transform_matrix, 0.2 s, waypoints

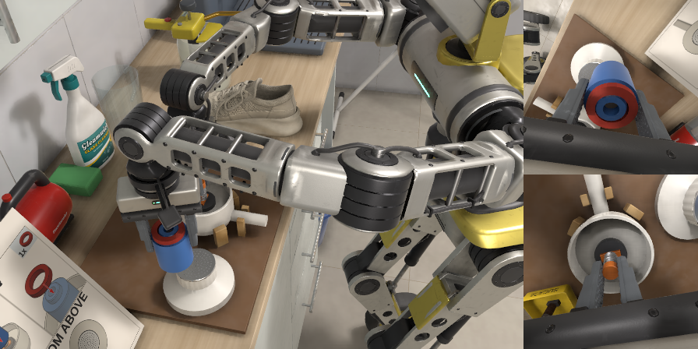R 524 19 117, 0 0 -100, 39 92 0, 18. L 570 204 181, 0 0 -100, 100 0 0, 55. Base. Camera 473 767 808, -6 -73 -68, -99 13 -5
right matrix: -0.919 0.394 0.000 0.524 0.394 0.919 0.002 0.019 0.001 0.002 -1.000 0.117; gripper: 0.018
left matrix: -0.002 1.000 0.000 0.570 1.000 0.002 -0.003 0.204 -0.003 0.000 -1.000 0.181; gripper: 0.055
base: 0.000 0.000 0.000

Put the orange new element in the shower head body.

right matrix: -0.919 0.395 0.001 0.524 0.395 0.919 0.000 0.019 -0.001 0.001 -1.000 0.112; gripper: 0.009
left matrix: -0.002 1.000 -0.001 0.569 1.000 0.002 -0.003 0.204 -0.003 -0.001 -1.000 0.181; gripper: 0.041
